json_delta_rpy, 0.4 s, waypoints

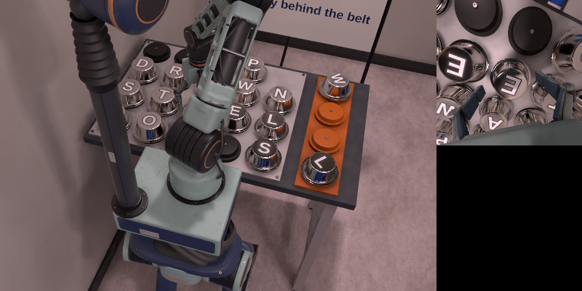R 414 110 53, 0 -1 -100, -59 81 -1, 126. Base. Camera -604 -212 1127, 62 15 -77, 27 -96 3

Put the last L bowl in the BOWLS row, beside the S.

{"arm": {"position": {"x": -46.4, "y": -152.1, "z": 24.3}, "rotation": {"roll": 0.1, "pitch": 0.1, "yaw": -9.9}}, "base": {"forward": -0.2, "left": 0.0, "turn_left": 0.0}}
